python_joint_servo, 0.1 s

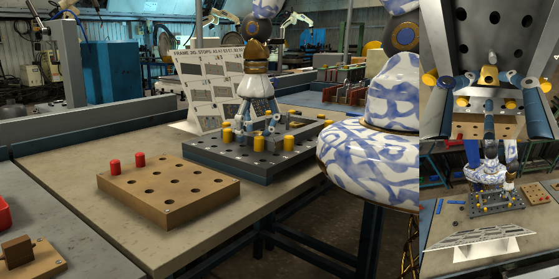R joints 48 22 15 134 -12 26 -132, 330 -180 67, 0 1 -100, -34 94 1, 58, tips 0 -27 147, 21 14 146, -50 29 147. Torso joints 594. Base. Camera 432 638 298, 2 -96 -29, -100 -1 -2
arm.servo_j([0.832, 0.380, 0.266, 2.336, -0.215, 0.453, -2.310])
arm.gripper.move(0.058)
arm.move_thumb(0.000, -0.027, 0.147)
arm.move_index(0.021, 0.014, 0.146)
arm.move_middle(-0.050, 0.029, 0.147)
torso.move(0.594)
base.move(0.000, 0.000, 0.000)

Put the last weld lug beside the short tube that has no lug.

arm.servo_j([0.820, 0.396, 0.255, 2.341, -0.227, 0.430, -2.295])
arm.gripper.move(0.043)
arm.move_thumb(0.000, -0.022, 0.146)
arm.move_index(0.016, 0.007, 0.143)
arm.move_middle(-0.050, 0.028, 0.147)
